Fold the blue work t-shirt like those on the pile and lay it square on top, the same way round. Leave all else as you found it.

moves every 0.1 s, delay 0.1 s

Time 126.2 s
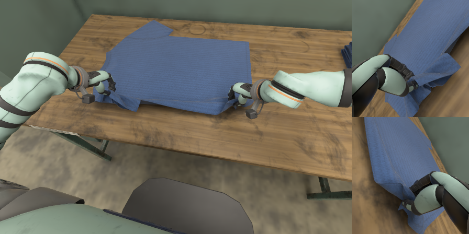C562 R548617322501600500462500593002t512535602i517549605m504550604e612539265 L442604331500600499463499407000t512464603i517452605m503453604e377583266 E514552

R502492506500513500500 L503485515501496500500
R502492506501513500500 L503486517500496500500e506494521
R502493507501513500500 L504487518500495500500e507495521
R502494507500514500500 L504488518501495500500e508495520
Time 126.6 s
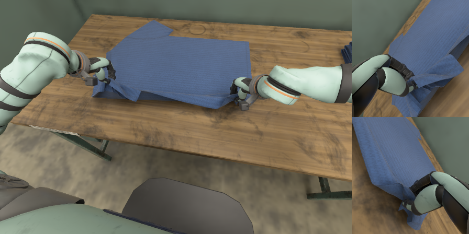C562 R549614325501600500479500598002t512535602i517549604m504550604e611539266 L443599338500600500468500405000t512464603i517452605m503453604e378580273 E514552

R502494507500514500500 L504490518501496500500e509496519
R502494507500514500500 L504491519500496500500e510498519
R502495507501514500500 L504493520500495500500
R502497507501514500500 L504495520501495500500
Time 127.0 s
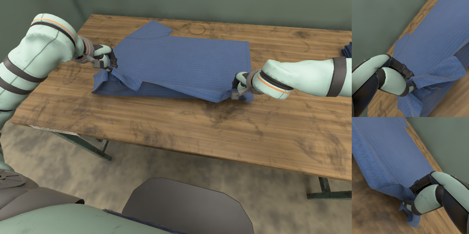C562 R549612329500600500500500600002t512535602i517549604m504550604e608538269 L445596346500600499474499403000t512464603i517452605m503453604e382578281 E514552

R502498508500514499500 L504497520501496500500
R502498508500514499500 L504499520501496500500
R502499507500514500500 L504500520501495500500
R503500507501513500500 L504502519501495500500
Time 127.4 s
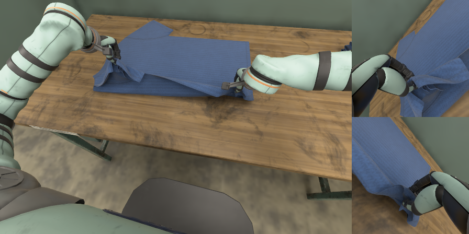C562 R550612333501600500524500597002t512535602i517548604m504550604e603538274 L447596357500600500482500402000t512464603i517452605m503453604e389578290 E514552

R503501507501513500500 L504504519501496500500
R502501506500513500500 L504505517500496500500
R501500503500509500500 L503502510
L501499503501499500500
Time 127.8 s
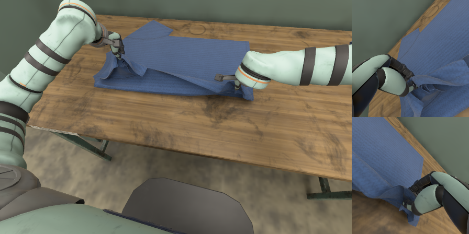C562 R551613336501600500540500592002t512535602i517548604m504550604e599539276 L448598364500600499487499401000t511464603i517452605m503453604e393579293 E514552

R501498499 L501498499
hold
hold
hold
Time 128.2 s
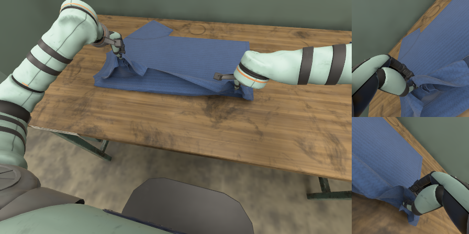C562 R551613336501600500541499591002t512535602i517548604m504550604e599539277 L448598365500600500488500401000t511464603i517452605m503453604e394580294 E514552

hold
R502499499
hold
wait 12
R501498498 L501498497 B501501500
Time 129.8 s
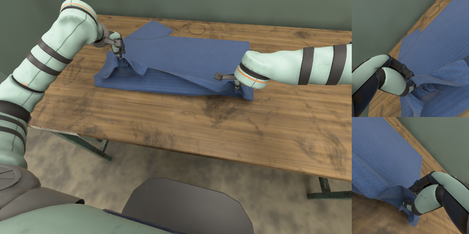C562 R551613336501600500541499591002t512535602i517548604m504550604e599539277 L448598365500600500488500401000t511464603i517452605m503453604e394580294 E514552

R501498496 L501498496 B503502500
R502499494 L501498495 B504502500
R502499493 L502499493 B506503500
R503499491 L503498491 B507504500
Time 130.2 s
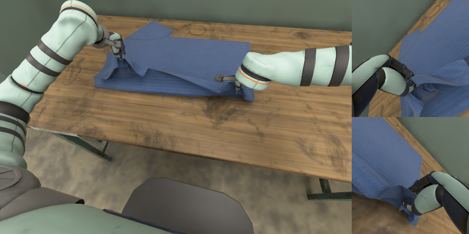C562 R552613334501600500541499591002t512535602i517548604m504551604e600539276 L449598363500600500488500401000t511464603i517452605m503453604e393580293 E514552

R503499490 L503498490 B508505500
R504499488 L503498488e500504498 B510506500
R504498487 L504498487 B511506500
R504499487 L505499487 B512507500
